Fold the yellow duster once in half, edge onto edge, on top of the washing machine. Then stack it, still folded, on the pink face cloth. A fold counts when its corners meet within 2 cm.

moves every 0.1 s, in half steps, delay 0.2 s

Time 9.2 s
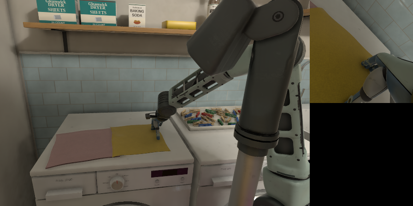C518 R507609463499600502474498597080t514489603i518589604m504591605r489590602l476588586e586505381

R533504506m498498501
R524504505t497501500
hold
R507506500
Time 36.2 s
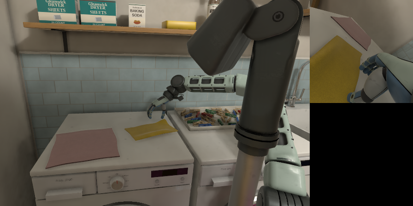C518 R507600492487599495406486468055t513505604i518573605m503573605r489574602l477576591e625549450

R508526520
R504522515
R505516511
R501508506
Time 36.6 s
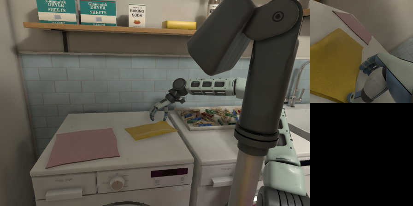C518 R509606498487599495406486468055t513505604i518573605m503573605r489574602l477576591e625553452

R500504503
hold
R500498497
R500488497
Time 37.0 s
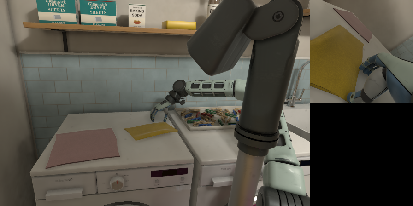C518 R510607498487599496406487468055t513506604i518573605m503573605r489574602l477576591e625554453

R500474497
R492458494
R486450492
R490466493
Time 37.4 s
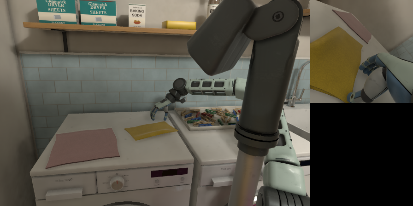C518 R509602498487599495406486468055t513505604i518573605m503573605r489574602l477576591e625552452

hold
hold
hold
hold
R485494484501496498500
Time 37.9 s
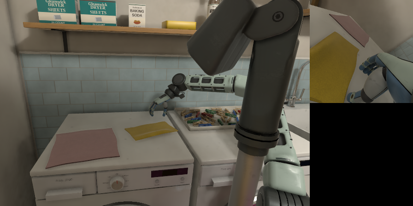C518 R508598497487599495406486468055t513505604i518573605m503573605r489574602l477576591e623550451

R471492469501494496500
R460490456502492494500
R454490452501492491500
R445490443501490491500
R441494438501490491500
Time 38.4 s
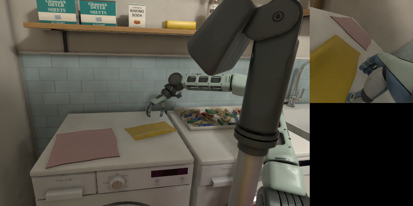C518 R501597490491599496407490464055t513505604i518573605m503573605r489574602l477576591e616547450

R438496433503488490500
R438502433503488490500
R443510439503490492500
R449518444502492494500
